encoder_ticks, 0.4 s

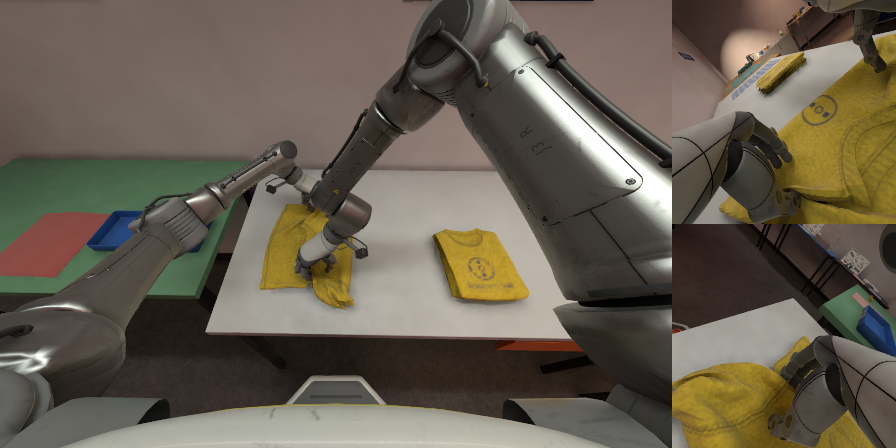R joints 112 14 -132 99 -149 -12 -117, 452 50 847, 2 -7 -100, -27 96 -7, 36, tips 15 26 133, 25 76 135, 6 80 135, -11 77 131. L joints 57 27 -48 65 100 -73 -69, 687 57 849, -3 -14 -99, 21 97 -14, 38, tips 14 -24 134, 25 -78 135, 7 -80 135, -11 -78 131. Torso joints 757. Base. Head 0 50. Camera 134 1 1450, 64 0 -77, 0 -100 0
3317,2202,545,3170,357,1913,717,36,15,26,133,25,76,135,6,80,135,-11,77,131,2697,2360,1502,2790,3180,1221,1263,38,14,-24,134,25,-78,135,7,-80,135,-11,-78,131,757,0,0,2048,2049,2618

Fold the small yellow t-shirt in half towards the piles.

3319,2195,547,3167,359,1914,721,30,14,28,134,25,72,135,6,75,135,-11,71,131,2697,2361,1504,2784,3182,1218,1256,27,15,-29,134,25,-71,136,6,-73,135,-11,-70,131,757,0,0,2048,2049,2617
